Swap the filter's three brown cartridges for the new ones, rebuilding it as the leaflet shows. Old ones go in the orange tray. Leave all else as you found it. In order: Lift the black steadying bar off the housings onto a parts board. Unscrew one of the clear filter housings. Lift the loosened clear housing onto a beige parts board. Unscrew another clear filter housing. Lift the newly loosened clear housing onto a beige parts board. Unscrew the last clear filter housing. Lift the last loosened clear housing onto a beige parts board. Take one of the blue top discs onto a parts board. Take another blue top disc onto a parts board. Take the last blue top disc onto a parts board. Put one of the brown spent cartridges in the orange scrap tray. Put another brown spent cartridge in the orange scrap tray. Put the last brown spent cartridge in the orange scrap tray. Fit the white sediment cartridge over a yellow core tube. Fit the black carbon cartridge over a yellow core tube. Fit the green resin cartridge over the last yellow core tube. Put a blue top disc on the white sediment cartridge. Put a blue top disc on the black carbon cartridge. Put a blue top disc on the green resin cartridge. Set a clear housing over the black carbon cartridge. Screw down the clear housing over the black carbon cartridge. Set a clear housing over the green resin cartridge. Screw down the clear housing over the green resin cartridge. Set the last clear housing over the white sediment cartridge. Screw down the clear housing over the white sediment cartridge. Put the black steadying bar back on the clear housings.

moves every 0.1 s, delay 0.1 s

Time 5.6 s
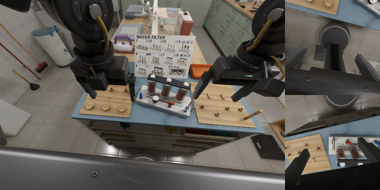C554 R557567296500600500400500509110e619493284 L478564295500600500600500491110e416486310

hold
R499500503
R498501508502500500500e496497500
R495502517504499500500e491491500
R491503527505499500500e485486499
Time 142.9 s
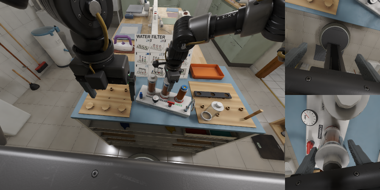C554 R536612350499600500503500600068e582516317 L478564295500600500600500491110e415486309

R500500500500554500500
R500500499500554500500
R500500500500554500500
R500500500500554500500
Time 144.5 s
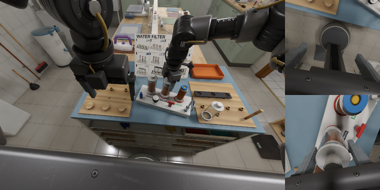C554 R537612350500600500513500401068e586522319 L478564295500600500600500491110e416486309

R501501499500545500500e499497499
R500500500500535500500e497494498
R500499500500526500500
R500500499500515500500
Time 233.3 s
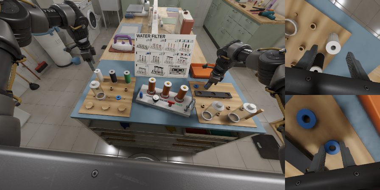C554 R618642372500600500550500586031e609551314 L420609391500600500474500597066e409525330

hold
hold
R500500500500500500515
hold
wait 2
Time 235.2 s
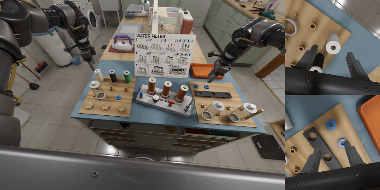C554 R607617368488599505540500592051e619534306 L420609391500600500474500597066e409525330

R465464487504491511505
R464469485504491512500
R462475483503491512500
R460483479503492512500
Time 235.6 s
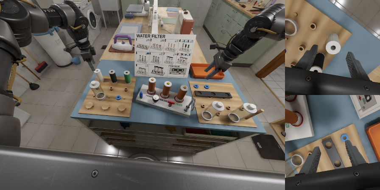C554 R593603363472596509529500596056e627528298 L420609391500600500474500597066e409525330

R458489476502492512503
R457494474502493512500
R456496474502493512500
R456499474501493512500
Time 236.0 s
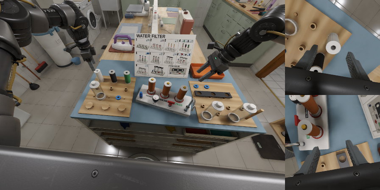C554 R576599354457590509519499598059e633530293 L420609391500600500474500597066e409525330

R458501474501494511500
R463505477501495509500
R470509481501496507500
R479511487
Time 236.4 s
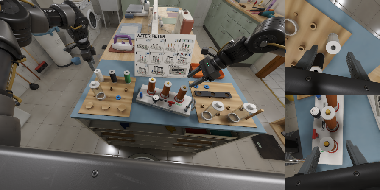C554 R561600345446584506511499599059e637535290 L420609391500600500474500597066e409525330

R487509493
R494505497500500501500e499501501
Re500499500
hold
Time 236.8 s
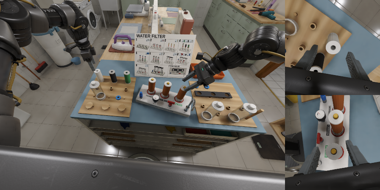C554 R556603342444582506510499600059e637538291 L420610391500600500474500597066e409525330

R500500500
hold
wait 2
R500502500500500500503
R500505499500500500497
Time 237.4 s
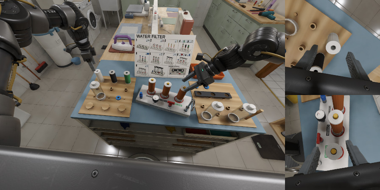C554 R556603342443582506510499600059e637539291 L420610391500600500474500597066e409525330

R500509499
R499513499500500501494
R499517499
R500519499499500500500
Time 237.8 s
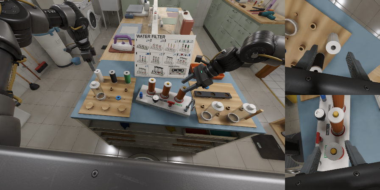C554 R556607342443582506510500600055e637540291 L420610391500600500474500597066e409525330

R500518500
R499516500
R499512499
R500507500
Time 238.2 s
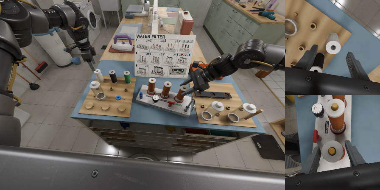C554 R556614342443582505510501600055e636544292 L420610391500600500474500597066e408525330

R500503500
hold
hold
R500500500500500501460
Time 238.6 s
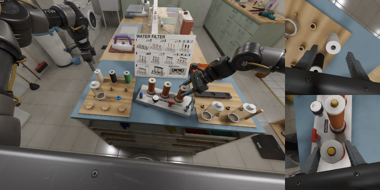C554 R556616342443582505510500600055e636546292 L420610391500600500474500597066e408525330

R500500500500499501460
R500500500500500500460
R500499500500500500490
R500499500500500500490
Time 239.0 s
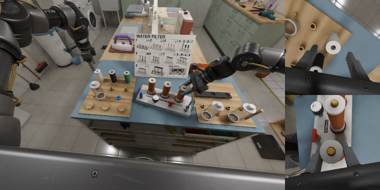C554 R556616342443582505509501600041e636546292 L420610391500600500474500597066e408525330

R500500500500500500490
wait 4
R500498499
R500497499
R500494500
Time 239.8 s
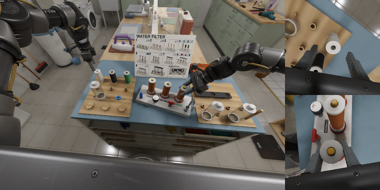C554 R556616342443582505509501600041e636546292 L420610391500600500474500597066e409525330

R500491500
R500488500
R500486499
R500484499
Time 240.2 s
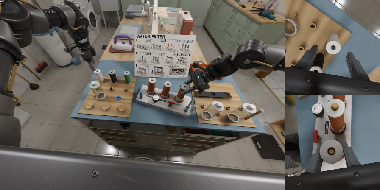C554 R556613342443582505510501600041e636544292 L420610391500600500474500597066e408525330

R500482500
R500481500
R500479500
R500478500e500485497
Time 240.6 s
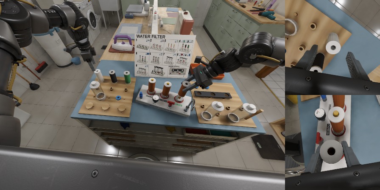C554 R556606342443582505510500600041e637541291 L420610391500600500474500597066e408525330

R500478500
R500478499
R500477500
R500478500
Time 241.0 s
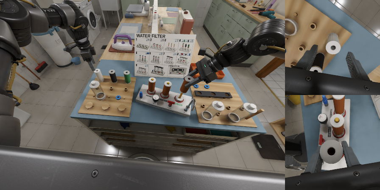C554 R556597342443582505509500600041e637535290 L420609391500600500474500597066e409525330

R500479500
R499480500
R500483500
R499487500
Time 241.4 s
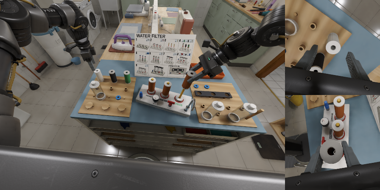C554 R556588342443582505510501600041e636531289 L420609391500600500474500597066e409525330

R500492499
R500496499
R500498500
hold
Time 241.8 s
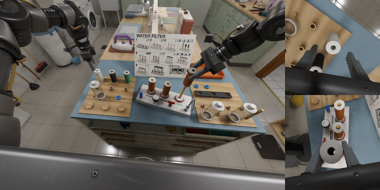C554 R556585342443582505509501600041e636529289 L420609391500600500474500597066e409525330

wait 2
R503500502500502500500
R508500504500504500500
R514499509500508500500
R520499513500511500500
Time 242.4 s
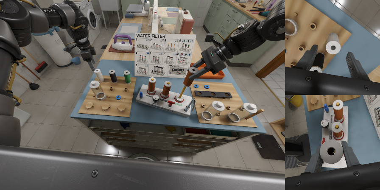C554 R557585342443582506512501599041e636529288 L420609391500600500474500597066e409525330

R526499518500515500500
R530499520501517500500
R532499521501518500500
R532499520500518499500
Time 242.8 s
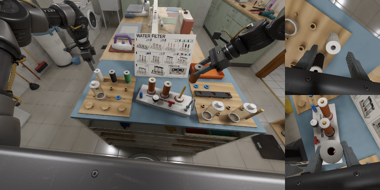C554 R566584349445582517530501595041e640530285 L420609391500600500474500597066e409525330

R531499520500519499500
R531498521500519500500e505498492
R531498521500518500500
R532498520500518500500
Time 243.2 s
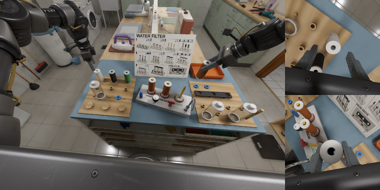C554 R579584357451582530553501585041e642531281 L420609391500600500474500597066e409525330

R533499520501519499500
R533499520501519499500
R532499520500518500500
R532499520500518500500
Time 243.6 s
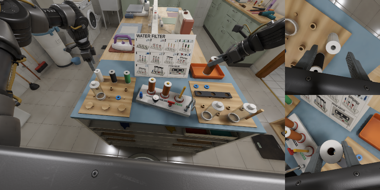C554 R592584365460582542573500569041e643531279 L420609391500600500474500597066e408525330

R531502521500518500500
R531504521500519499500
R530508521500518499500
R529510521501518499500
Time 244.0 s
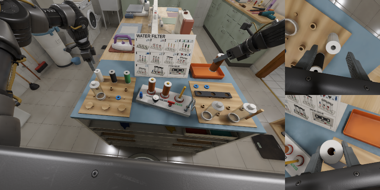C554 R605585373472582550587501549041e643532280 L420609391500600500474500597066e409525330

R528513521501518500500
R527514521500519500500
R528514521500519500500
R528514521500518500500
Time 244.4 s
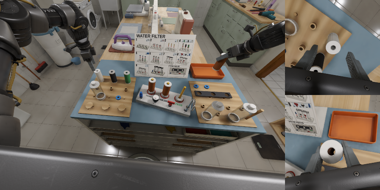C554 R616589382485582555597500525041e641534284 L420609391500600500474500597066e408525330

R528513521501518500500
R528513520501518499500
R528513520500519499500
R527514521500518500500
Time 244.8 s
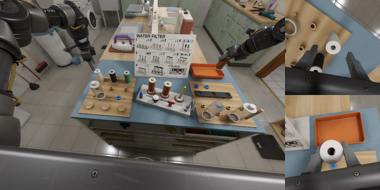C554 R628595390499582557600500501041e637537289 L420609391500600500474500597066e409525330

R526513521500518500500
R527514521500518499500
R525515519500517499500
R522517517501515499500
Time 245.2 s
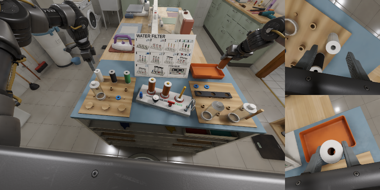C554 R639601398513582555597500476041e630540298 L420609391500600500474500597066e408525330

R516520514501511500500
R511524510500508500500
R506529507
R502531505
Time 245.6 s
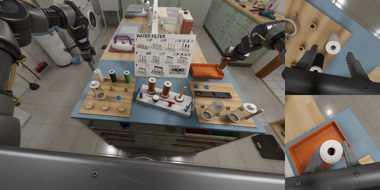C554 R646609404522582552592501460041e620545307 L420609391500600500474500597066e409525330

R500529503
R500524503
R500517502
R499512501
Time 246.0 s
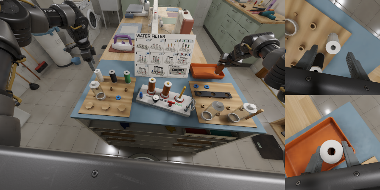C554 R647620405523582552591500459041e616553310 L420609391500600500474500597066e408525330

hold
R500502500
hold
hold
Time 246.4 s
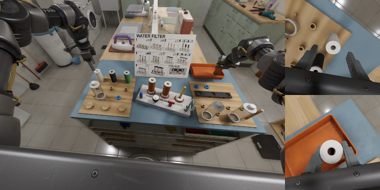C554 R647624406523582552591500459041e614555311 L420609391500600500474500597066e409525330

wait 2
R500501500
R500503500
R500504499
R500503499
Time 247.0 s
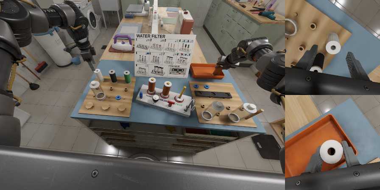C554 R647625406523582552591500459041e614556311 L420609391500600500474500597066e409525330

R500503499
R499503500
R499503500
R500503500
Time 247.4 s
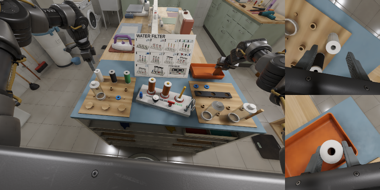C554 R647626406523582552591500459041e614557311 L420609391500600500474500597066e408525330

R500504500
R500504500
R500503500
R500503499
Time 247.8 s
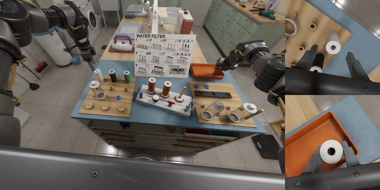C554 R647628406523582552591500459041e613558311 L420609391500600500474500597066e409525330

R500503499
R500499500
hold
R500499500
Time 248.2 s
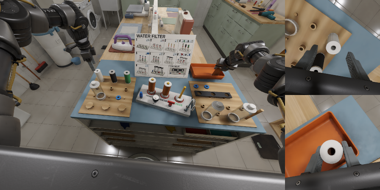C554 R647628406523582552591500459041e613558311 L420609391500600500474500597066e409525330

hold
hold
hold
R500500500500500500514
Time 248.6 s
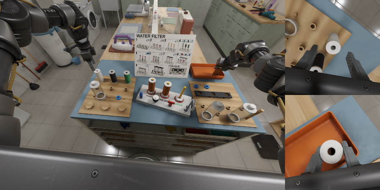C554 R647628406523582552591500459041e613558311 L420609391500600500474500597066e409525330

R500500500500500500509
hold
hold
hold
hold
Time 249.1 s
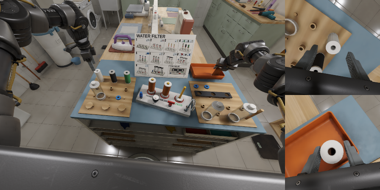C554 R647628406523582552591500459050e613558311 L420609391500600500474500597066e409525330

R500497500
R500493500
R500485500
R499480499500500500505
R495474497500498500500
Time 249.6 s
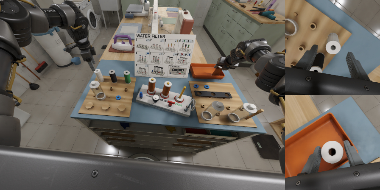C554 R647625406523582552591500459050e614556311 L420609391500600500474500597066e409525330

R489473494500496500503
R481474489500492500500
R473476485500488500500
R466478480500484500500
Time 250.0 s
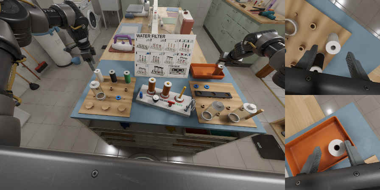C554 R643615404521582553593500464053e622549306 L420610391500600500474500597066e409525330

R460479478500482500503
R458481476500481500500
R457481477500481501504
R457481477499481501500
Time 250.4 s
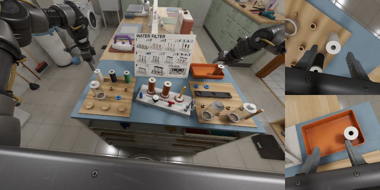C554 R628607396509582557599499486056e633543296 L420609391500600500474500597066e409525330

R457481477499480501500
R457481476500480500500
R458482475500481501503
R458483475499481501500
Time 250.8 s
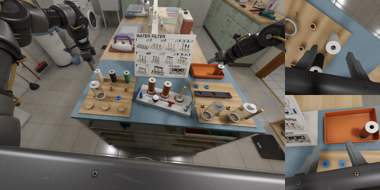C554 R611599387494582557599499512057e638540290 L420609391500600500474500597066e409525330

R457483476499481501500e503488494
R457486477499480500500
R458489477500480500500
R458494479499481500500
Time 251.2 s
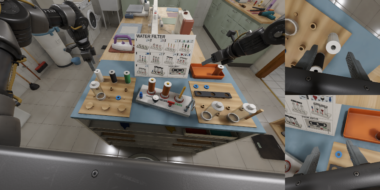C554 R595593377479582554593499537060e639536287 L420610391500600500474500597066e408525330

R458498480499481501500
R458502482499481501500
R458504481500480501500
R459505482500481500500
